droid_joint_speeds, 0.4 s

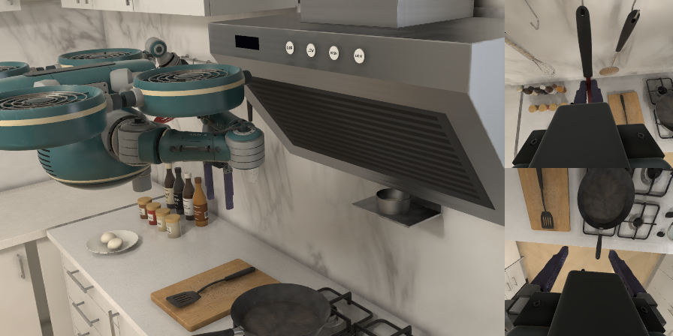R joints 86 53 -79 136 -86 97 -97, 239 -161 440, 0 0 -100, 0 -100 0, 80. L joints 75 48 -28 79 54 -98 10, 495 351 599, 63 0 -78, 0 -100 0, 8. Torso joints 936. Camera -482 -1370 1000, 53 78 -32, 81 -58 -5

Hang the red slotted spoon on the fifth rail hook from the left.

[0.00, 0.00, 0.00, 0.00, 0.00, 0.00, 0.00, 0.00, -0.07, 0.02, 0.01, 0.04, 0.00, 0.04, 0.01, 1.00, 0.000]
